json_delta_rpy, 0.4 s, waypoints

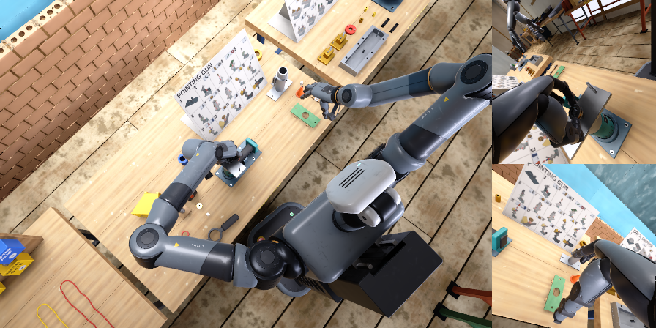R 392 -318 258, 0 0 -100, 100 0 0, 96, tips 17 -13 122, 29 106 123, 6 107 125, -18 107 121. L 461 58 166, 3 1 -100, 26 97 2, 12, tips 18 -26 108, 26 -64 109, 6 -45 65, -13 -42 58. Base. Camera 136 242 1302, 22 -19 -96, -64 -77 0

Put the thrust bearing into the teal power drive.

{"right": {"position": {"x": 0.5, "y": 0.0, "z": -0.1}}, "left": {"position": {"x": 0.2, "y": 0.1, "z": -9.5}, "rotation": {"roll": -0.7, "pitch": -0.1, "yaw": 0.0}, "grip": 0.00, "thumb": {"thumb_x": 1.3, "thumb_y": -2.8, "thumb_z": -0.9}, "index": {"index_x": 0.0, "index_y": 3.8, "index_z": -2.1}, "middle": {"middle_x": 0.0, "middle_y": 1.0, "middle_z": 0.8}, "ring": {"ring_x": 0.2, "ring_y": 0.9, "ring_z": -0.1}}, "base": {"forward": 0.1, "left": 0.0, "turn_left": 0.0}}
